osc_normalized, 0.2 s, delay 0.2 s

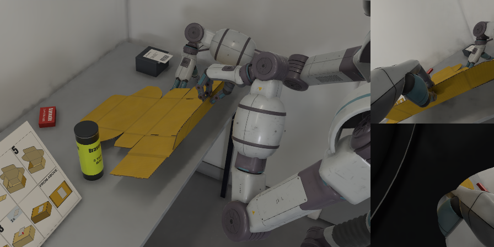R 785 -322 803, -1 -9 -100, 3 100 -9, 119, tips 24 -37 141, 37 178 119, 6 189 126. L 563 -43 1041, 30 2 -95, -95 -6 -30, 0, tips 21 -46 153, 29 -63 154, 5 -66 154. Base. Camera 172 929 1810, 33 -68 -65, -88 -47 4

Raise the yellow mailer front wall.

[0.001, 0.083, -0.005, 0.000, 0.000, 0.000, -1.00, 0.000, 0.000, 0.000, 0.000, 0.000, 0.000, 0.000, 0.000, 0.000, 0.000, 0.000, 0.000, 0.000, 0.000, 0.000, 1.00, 0.000, 0.000, 0.000, 0.000, 0.000, 0.000, 0.000, 0.000, 0.000, 0.000, 0.000, 0.000]
